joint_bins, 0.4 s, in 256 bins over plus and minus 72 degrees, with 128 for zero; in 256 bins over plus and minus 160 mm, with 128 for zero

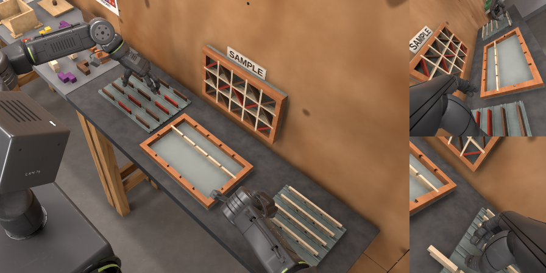R joints 100 55 -114 125 49 -63 82, 485 -173 62, -4 2 -100, 100 3 -4, 17, tips 13 24 104, 19 53 105, 5 54 106, -9 33 55, -17 33 50. L joints 89 70 -85 89 115 -66 -45, 528 330 143, 0 0 -100, -50 86 0, 81, tips 13 11 103, 20 -89 104, 6 -90 105, -8 -33 56, -18 -33 50. Torso joints 705. Base. Camera 41 -435 995, 45 45 -78, 71 -70 0

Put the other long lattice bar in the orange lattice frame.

126 149 123 132 118 135 119 54 128 128 128 128 128 128 128 128 128 128 128 128 128 128 128 127 128 128 128 128 129 127 255 128 128 128 128 128 128 128 128 128 128 128 128 128 128 128 130 128 128 128
